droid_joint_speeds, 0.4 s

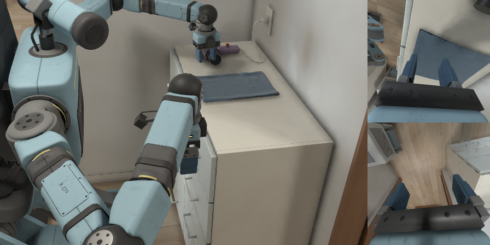R joints 101 71 -79 134 -72 102 -115, 380 -330 1082, 0 0 -100, 0 100 0, 94. L joints 96 61 -96 97 92 -88 -43, 608 421 970, 2 0 -100, 98 19 2, 48. Torso joints 213. Camera 216 -1152 1729, 16 82 -55, 98 -18 2

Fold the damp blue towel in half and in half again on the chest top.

[0.00, 0.00, 0.00, 0.00, -0.01, 0.00, 0.00, 0.00, -0.21, -0.05, -0.10, 0.32, -0.35, 0.40, 0.06, 0.49, 0.003]
